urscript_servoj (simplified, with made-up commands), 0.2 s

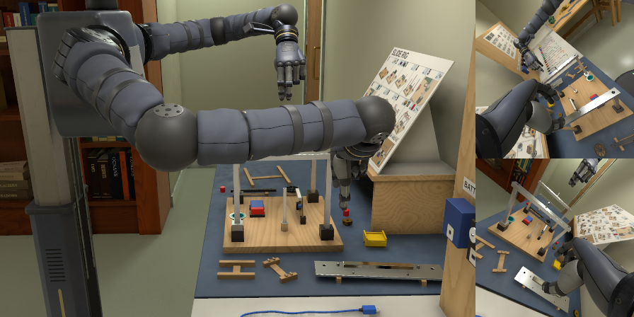R joints 62 56 -62 77 119 -77 -76, 543 -282 1023, 1 17 -99, 4 99 17, 41, tips 15 8 125, 15 85 126, 6 43 74, -10 40 66, -22 39 59. L joints 95 48 -85 104 117 -66 -40, 479 106 1150, 3 -3 -100, 3 100 -3, 37, tips 15 -21 125, 24 -73 125, 6 -73 125, -10 -40 66, -22 -39 59. Torso joints 779. Base. Camera 338 -1112 1362, 1 95 -30, 100 -2 -2
right: servoj([1.0904, 0.9785, -1.0749, 1.3415, 2.0788, -1.3468, -1.3235])
right: rq_move(145)
right: set_thumb([0.015, 0.008, 0.125])
right: set_index([0.015, 0.085, 0.126])
right: set_middle([0.006, 0.043, 0.074])
right: set_ring([-0.010, 0.040, 0.066])
right: set_little([-0.022, 0.039, 0.059])
left: servoj([1.6537, 0.8452, -1.4844, 1.8140, 2.0470, -1.1456, -0.6945])
left: rq_move(156)
left: set_thumb([0.015, -0.021, 0.125])
left: set_index([0.024, -0.073, 0.125])
left: set_middle([0.006, -0.073, 0.125])
left: set_ring([-0.010, -0.040, 0.066])
left: set_little([-0.022, -0.039, 0.059])
set_torso([0.779])
set_base([0.000, 0.000, 0.0000])

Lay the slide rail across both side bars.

right: servoj([1.0648, 1.0195, -1.0663, 1.4092, 2.0864, -1.3261, -1.3063])
right: rq_move(146)
right: set_thumb([0.015, 0.009, 0.125])
right: set_index([0.015, 0.086, 0.126])
right: set_little([-0.021, 0.039, 0.059])
left: rq_move(157)
left: set_thumb([0.015, -0.022, 0.125])
left: set_index([0.024, -0.072, 0.125])
left: set_little([-0.021, -0.039, 0.059])
set_base([0.013, 0.000, 0.0000])
